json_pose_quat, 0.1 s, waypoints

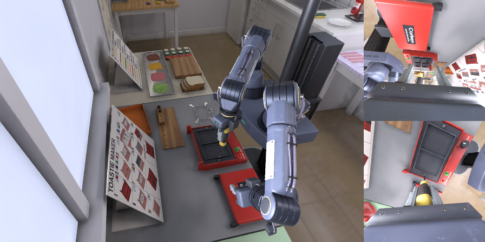R 377 265 1019, 1 0 -100, -90 -44 -1, 29. L 388 484 1006, 0 -71 -71, 100 1 0, 56. Base. Camera 662 840 1691, -14 -71 -69, -98 20 -1
{"right": {"position": [0.377, 0.265, 1.019], "rotation": [0.002, -0.850, 0.528, -0.007], "gripper": 0.029}, "left": {"position": [0.388, 0.484, 1.006], "rotation": [0.272, 0.651, 0.656, -0.270], "gripper": 0.056}, "base": [0.000, 0.000, 0.000]}

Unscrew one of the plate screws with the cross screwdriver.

{"right": {"position": [0.377, 0.265, 1.020], "rotation": [0.003, -0.852, 0.524, -0.003], "gripper": 0.000}, "left": {"position": [0.388, 0.485, 1.006], "rotation": [0.269, 0.656, 0.652, -0.269]}}
